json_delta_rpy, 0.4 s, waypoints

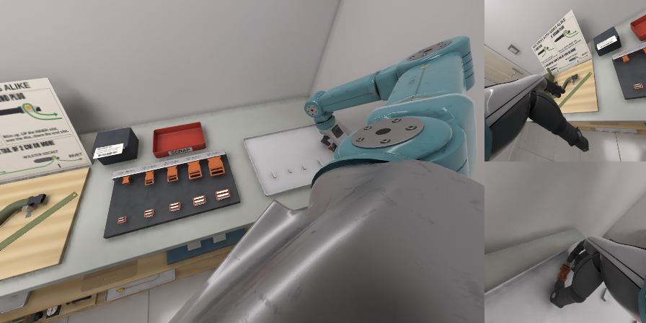R 144 -660 5, -5 -26 -97, -99 16 0, 28, tips 16 17 107, 16 76 107, 6 44 74. L 462 226 227, 0 0 -100, -100 0 0, 96, tips 15 12 123, 21 -106 124, 4 -106 125. Base. Head -49 52. Camera 111 -57 527, 41 -47 -78, -75 -66 0

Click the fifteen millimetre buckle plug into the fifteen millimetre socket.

{"right": {"position": {"x": 0.0, "y": 0.0, "z": -2.0}, "thumb": {"thumb_x": 0.0, "thumb_y": -0.2, "thumb_z": 0.0}, "index": {"index_x": -0.4, "index_y": 0.0, "index_z": -0.1}, "middle": {"middle_x": 0.0, "middle_y": 0.4, "middle_z": -0.3}}, "left": {"position": {"x": 0.1, "y": 0.0, "z": 0.0}}, "head": {"pan": 0.2, "tilt": 0.0}}
